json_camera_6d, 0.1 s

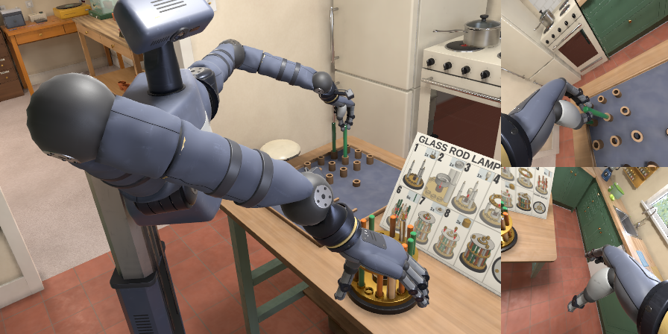R 201 195 734, 11 86 49, 99 -8 -8, 96, tips 15 -12 123, 21 106 124, 4 106 125, -13 107 122, -28 104 102. L 340 -146 1670, 11 86 49, -74 40 -54, 6, tips 15 -34 124, 24 -54 125, 6 -55 126, -10 -40 59, -21 -40 54. Base. Camera 892, -11 -86 -49
{"right": {"position": [0.201, 0.195, 0.734], "rotation": [0.027, -0.498, 0.867, 0.994, -0.080, -0.076], "gripper": 0.096, "thumb": [0.015, -0.012, 0.123], "index": [0.021, 0.106, 0.124], "middle": [0.004, 0.106, 0.125], "ring": [-0.013, 0.107, 0.122], "little": [-0.028, 0.104, 0.102]}, "left": {"position": [0.340, -0.146, 1.670], "rotation": [0.668, 0.305, -0.679, -0.736, 0.404, -0.543], "gripper": 0.006, "thumb": [0.015, -0.034, 0.124], "index": [0.024, -0.054, 0.125], "middle": [0.006, -0.055, 0.126], "ring": [-0.010, -0.040, 0.059], "little": [-0.021, -0.040, 0.054]}, "base": [0.000, 0.000, 0.000]}

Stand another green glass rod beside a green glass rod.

{"right": {"position": [0.201, 0.196, 0.734], "rotation": [0.027, -0.498, 0.867, 0.994, -0.080, -0.077], "gripper": 0.096, "thumb": [0.015, -0.012, 0.123], "index": [0.021, 0.106, 0.124], "middle": [0.004, 0.106, 0.125], "ring": [-0.013, 0.107, 0.122], "little": [-0.028, 0.104, 0.102]}, "left": {"position": [0.337, -0.163, 1.661], "rotation": [0.668, 0.304, -0.679, -0.736, 0.404, -0.543], "gripper": 0.000, "thumb": [0.016, -0.043, 0.122], "index": [0.023, -0.049, 0.124], "middle": [0.006, -0.049, 0.123], "ring": [-0.010, -0.041, 0.057], "little": [-0.021, -0.041, 0.052]}, "base": [0.000, 0.000, 0.000]}
